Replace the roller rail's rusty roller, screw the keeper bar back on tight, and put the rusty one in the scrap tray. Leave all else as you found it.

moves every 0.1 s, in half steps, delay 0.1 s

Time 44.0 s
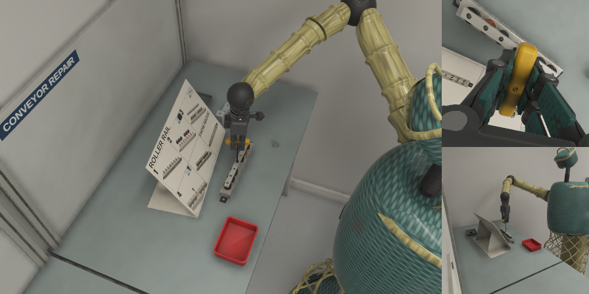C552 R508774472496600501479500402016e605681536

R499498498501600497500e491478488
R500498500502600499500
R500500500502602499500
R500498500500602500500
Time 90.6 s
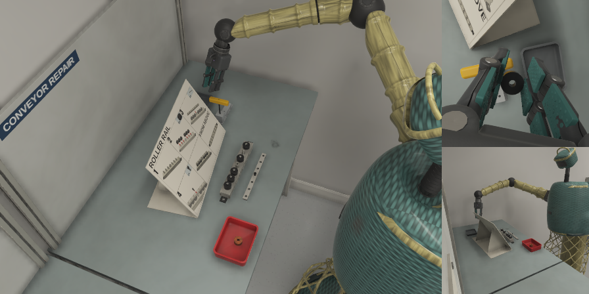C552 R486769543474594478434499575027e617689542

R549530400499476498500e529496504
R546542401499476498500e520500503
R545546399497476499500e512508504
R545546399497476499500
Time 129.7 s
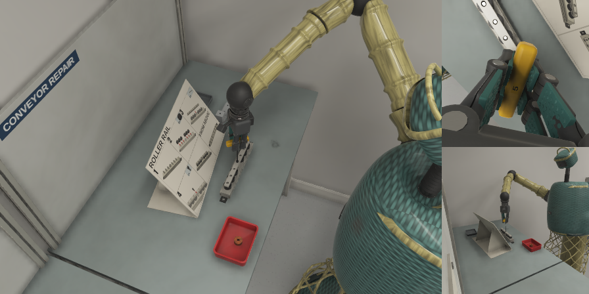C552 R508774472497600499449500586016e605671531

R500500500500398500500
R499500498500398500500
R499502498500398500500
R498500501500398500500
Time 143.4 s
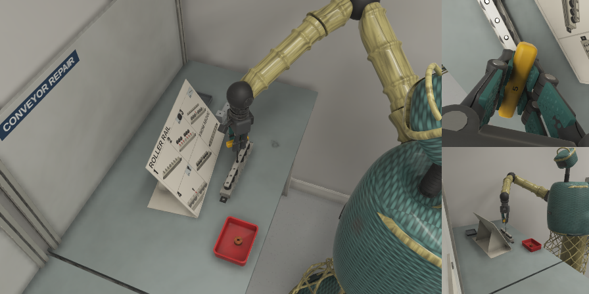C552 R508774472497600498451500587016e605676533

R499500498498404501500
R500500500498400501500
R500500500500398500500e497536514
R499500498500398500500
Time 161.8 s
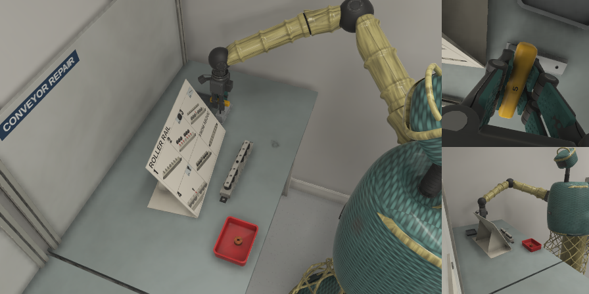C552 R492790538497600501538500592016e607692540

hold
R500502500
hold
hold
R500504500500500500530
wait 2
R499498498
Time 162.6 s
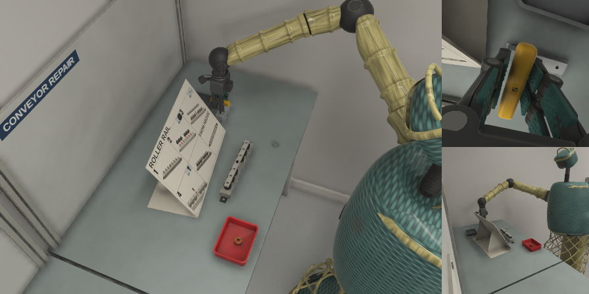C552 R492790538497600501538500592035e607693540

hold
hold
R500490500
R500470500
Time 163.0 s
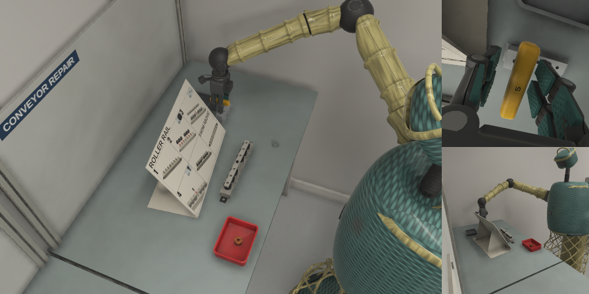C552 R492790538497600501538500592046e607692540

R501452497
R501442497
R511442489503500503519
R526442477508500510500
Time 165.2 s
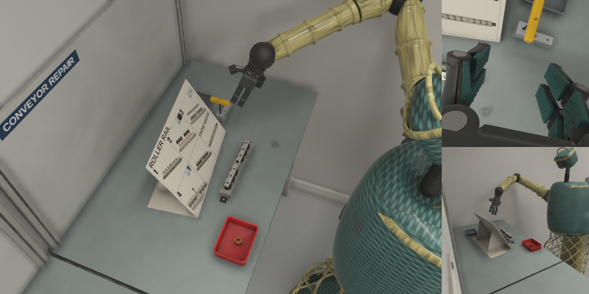C552 R513761521472594521539491591070e641677540

done
